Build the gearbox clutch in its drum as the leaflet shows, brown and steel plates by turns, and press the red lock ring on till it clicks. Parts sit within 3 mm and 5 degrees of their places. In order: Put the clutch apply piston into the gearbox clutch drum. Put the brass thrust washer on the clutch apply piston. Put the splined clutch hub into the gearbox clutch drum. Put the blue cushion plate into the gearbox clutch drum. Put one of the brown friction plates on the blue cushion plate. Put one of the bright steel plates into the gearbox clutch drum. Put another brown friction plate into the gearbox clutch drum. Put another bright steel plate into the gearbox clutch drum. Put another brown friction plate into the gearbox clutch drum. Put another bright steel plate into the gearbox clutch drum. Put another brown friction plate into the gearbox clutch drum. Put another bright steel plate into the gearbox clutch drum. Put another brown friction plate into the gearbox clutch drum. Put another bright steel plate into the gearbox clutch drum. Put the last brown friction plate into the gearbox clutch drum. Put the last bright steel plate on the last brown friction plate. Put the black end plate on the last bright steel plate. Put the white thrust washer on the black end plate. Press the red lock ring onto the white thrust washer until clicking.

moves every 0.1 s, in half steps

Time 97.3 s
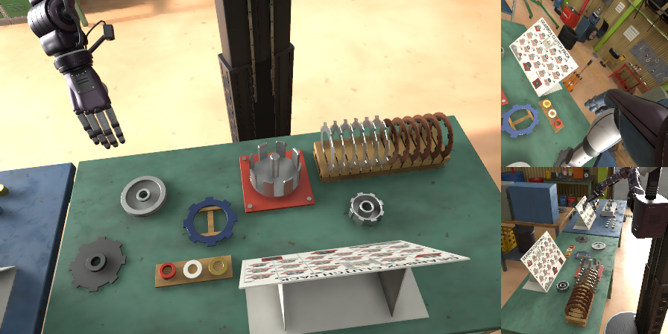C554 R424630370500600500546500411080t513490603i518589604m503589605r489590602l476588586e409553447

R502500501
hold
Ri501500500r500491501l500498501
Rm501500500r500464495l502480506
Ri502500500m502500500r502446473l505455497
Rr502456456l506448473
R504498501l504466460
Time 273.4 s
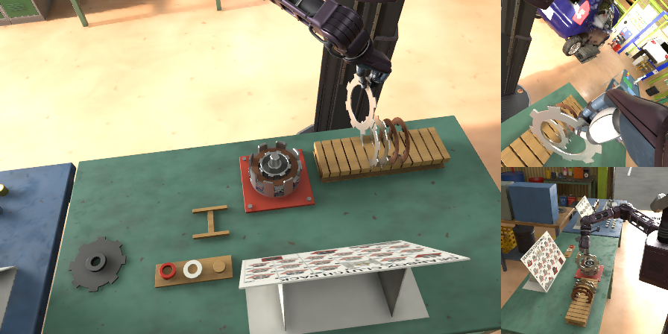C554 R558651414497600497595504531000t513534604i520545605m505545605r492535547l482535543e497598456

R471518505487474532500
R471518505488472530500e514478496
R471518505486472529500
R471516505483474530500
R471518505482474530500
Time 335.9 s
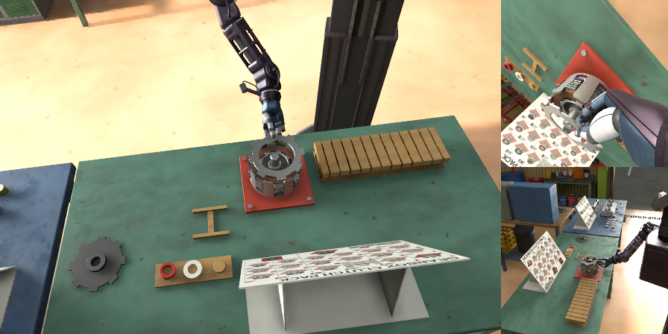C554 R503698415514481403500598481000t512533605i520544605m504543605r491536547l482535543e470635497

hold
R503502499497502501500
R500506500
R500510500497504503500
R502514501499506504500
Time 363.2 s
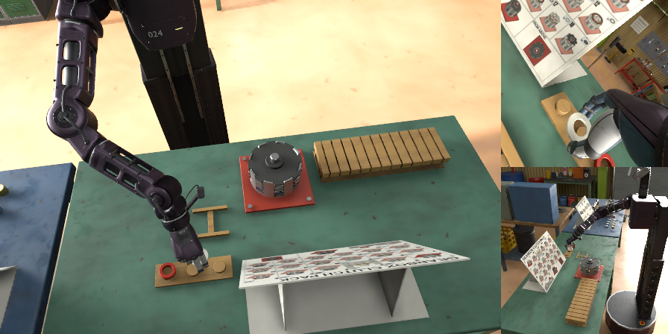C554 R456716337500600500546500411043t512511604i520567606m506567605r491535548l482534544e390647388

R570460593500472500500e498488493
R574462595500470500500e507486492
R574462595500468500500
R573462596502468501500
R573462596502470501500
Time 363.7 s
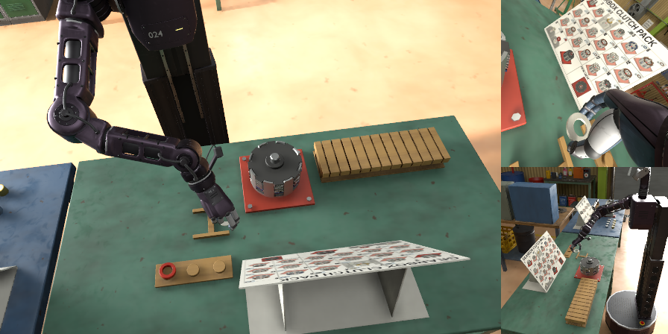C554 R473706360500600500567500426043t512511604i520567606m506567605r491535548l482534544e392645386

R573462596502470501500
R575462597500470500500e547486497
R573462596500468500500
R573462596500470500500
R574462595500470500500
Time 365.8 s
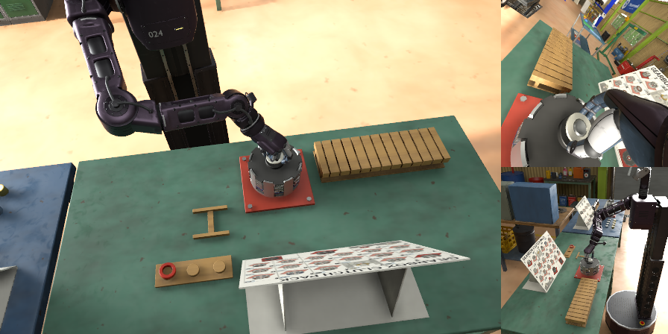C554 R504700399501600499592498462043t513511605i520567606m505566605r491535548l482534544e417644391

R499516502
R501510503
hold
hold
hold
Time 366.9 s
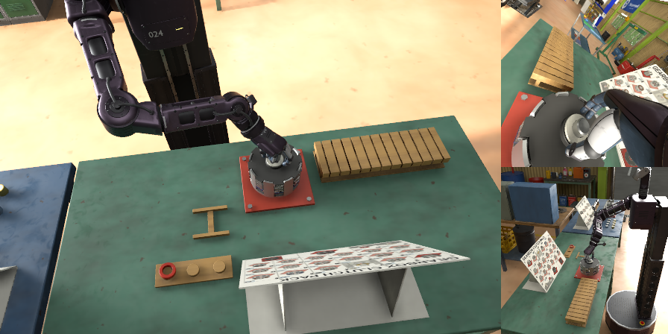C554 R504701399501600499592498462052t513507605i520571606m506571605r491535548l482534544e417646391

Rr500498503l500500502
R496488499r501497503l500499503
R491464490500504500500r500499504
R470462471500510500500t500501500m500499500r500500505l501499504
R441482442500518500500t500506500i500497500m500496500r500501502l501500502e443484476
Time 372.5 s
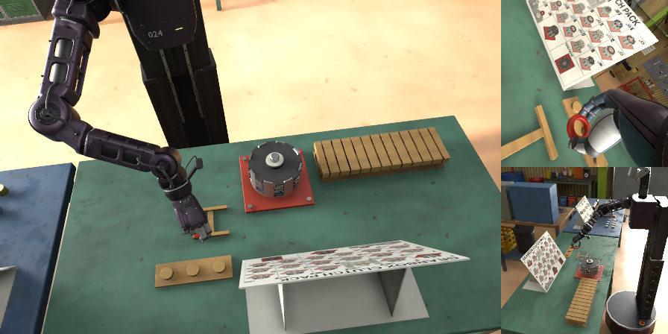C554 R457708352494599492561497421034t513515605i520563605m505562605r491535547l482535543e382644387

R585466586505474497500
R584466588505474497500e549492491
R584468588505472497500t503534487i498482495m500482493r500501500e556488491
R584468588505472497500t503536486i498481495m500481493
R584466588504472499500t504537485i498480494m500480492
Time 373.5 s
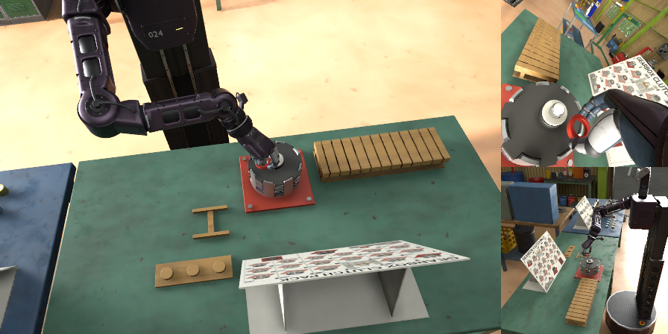C554 R498693393499600499590500455034t513515605i520562605m505562605r491536547l482535543e412640387

R543506546503486499500t503534487i498482495
R518520521503494499500t503533489m500482494
Rt502532489i498483496m500483494
R499506502t502531490
Ri498484496
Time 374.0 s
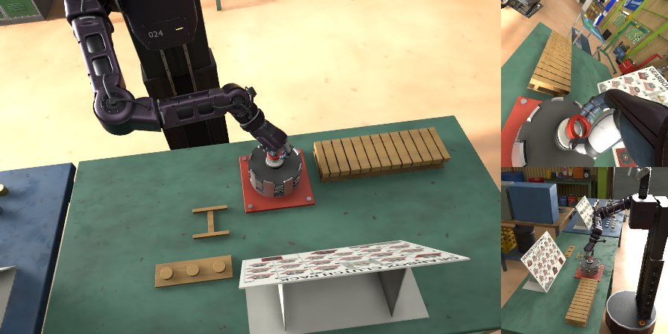C554 R504695399500600501592500462034t512515605i520562605m505562606r491536547l482535543e417642389

Rt503530490m500484494
hold
R502502501497500501500
R502508501496500501500t503535487i498482495m499481493
R501514503t504537486i498481495
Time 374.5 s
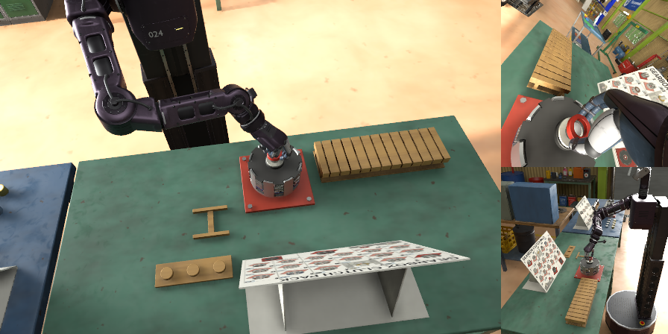C554 R504696399500600499592500461034t512515605i520562605m506562605r491536547l482535543e418642390

R501516503m499480492
R501516503
R501516503
R501510503
hold
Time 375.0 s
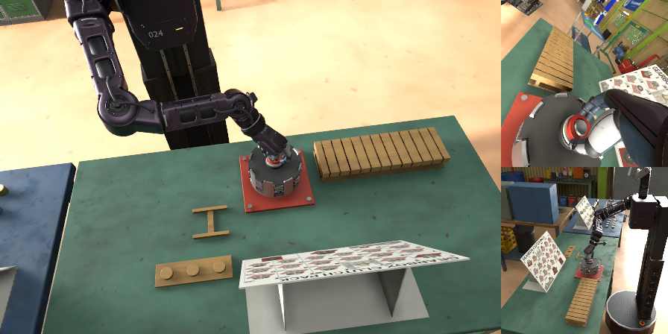C554 R504699399500600499592500461034t512515605i521562605m506562605r491536547l482535543e418645391

Rt504536487m498481493
R499500502
hold
R499502502t505535487i497482495
R501508503
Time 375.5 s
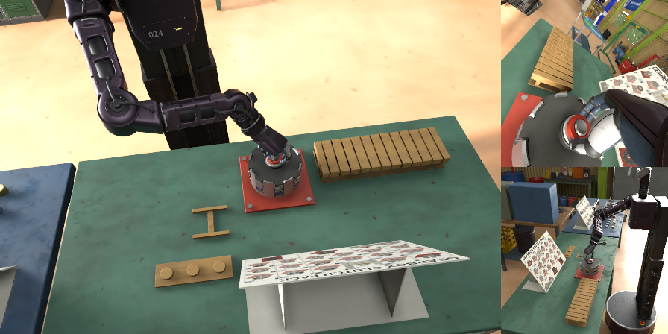C554 R504700399500600499592500462034t513515605i520562605m504562605r491536547l482535543e418645391

R502514501
R499518502t504536487i498481495
R499520502t504537486
Rt504539485m501481493
R499516502i499480494
R499508502
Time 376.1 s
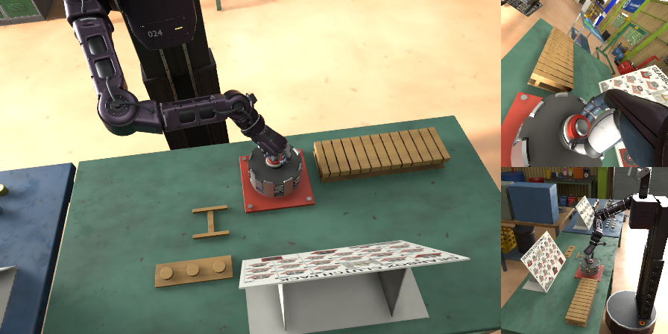C554 R504700399501600498592499462034t513515605i520562605m505561605r491536547l482535543e418646391

R499502502
R501496503
R501492504
Rt502536487i497482495m499482493
hold
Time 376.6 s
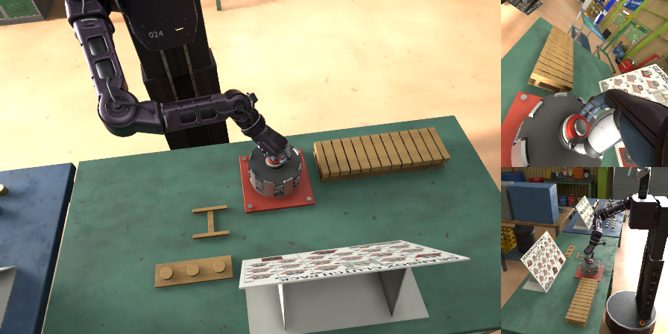C554 R504700399499600499592500461034t514515605i521562605m506561605r491536547l482535543e418645391

Rt503535487
hold
Rt502527492i499486497m499486495
R499496504t500510499i500495500m500495499
R499498502t500499500i500501500m500501500
Rt500497500i499503500m501503500
R501500503t500495499i499505499m500505499
Rt500485499i499516499m500516499r500500501l500499503
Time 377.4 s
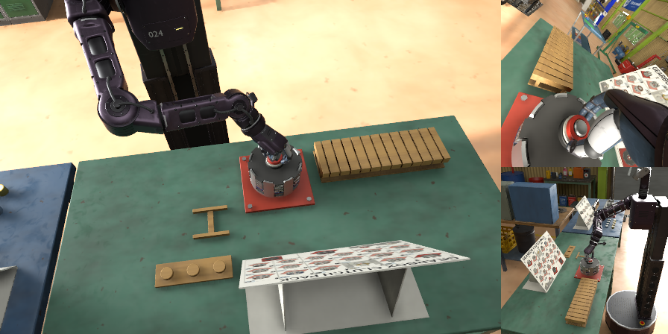C554 R504699399500600499592500462043t513510604i520566605m506566605r491536547l482535543e418645391

R499498502t500484499i500516499m500518499r500498505
R499488502t499489500i500512500m500512500r500499504l501498505
R499474502t499496500i500504500l500499502e501482492
R499456504t499500500r500498503l500500501e498470487
R492442510t500501500r500498503l500500501e495466484
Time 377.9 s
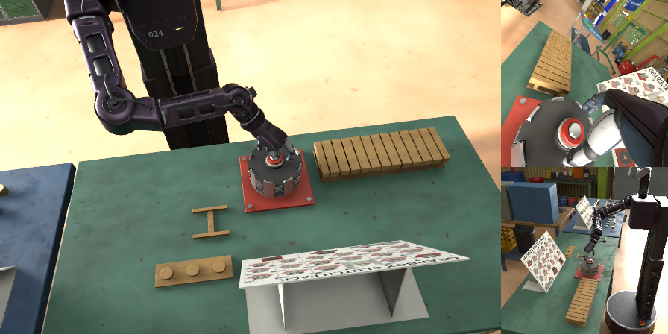C554 R504693399500600499592500461071t512497604i520581605m506581605r491533553l481534547e418642390

R475434530r500499503e485468482
R456434548e477472482
R445434564l500500501e477462480
R442436567r500501501l500500501e487436477
R450448559e496426480
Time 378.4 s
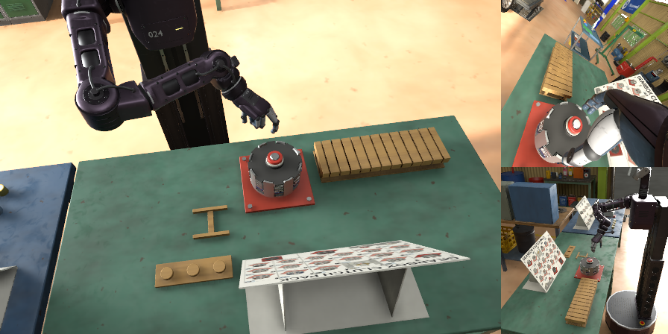C554 R493677412501600498592499461070t512498604i520581605m506581605r491533555l481533549e414632385

R464464543l501500501e503434486
R482482523e501460492
hold
hold
hold
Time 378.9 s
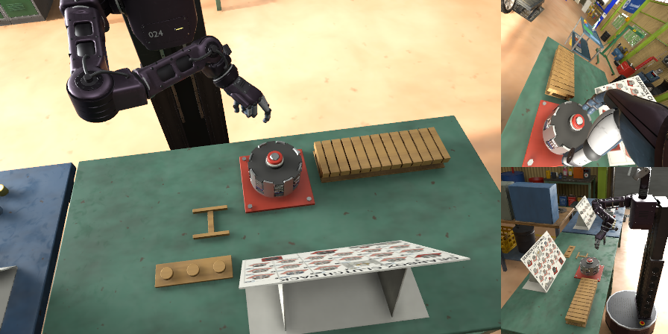C554 R489674416500600499592500461070t512498604i520581605m506581605r491534555l482533549e414624383

hold
hold
hold
hold
hold
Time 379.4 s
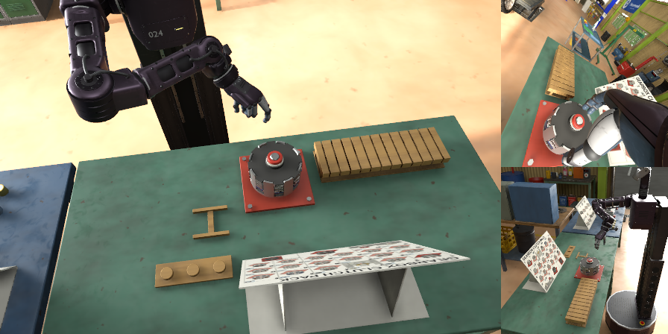C554 R489674416500600499592500462070t512498604i520581605m506581605r491534555l482533549e414624383

hold
hold
hold
hold
hold
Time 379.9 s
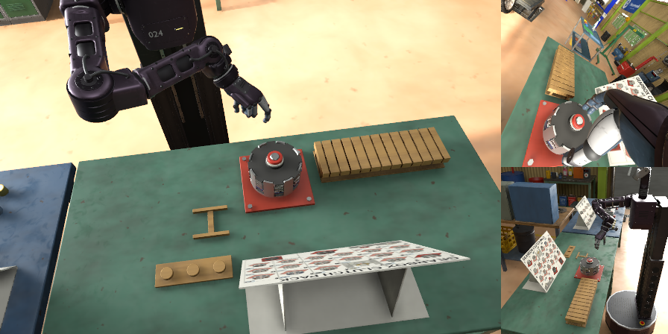C554 R489674416500600499592500462070t512498604i520581605m506581605r491534555l482533549e414624383

done
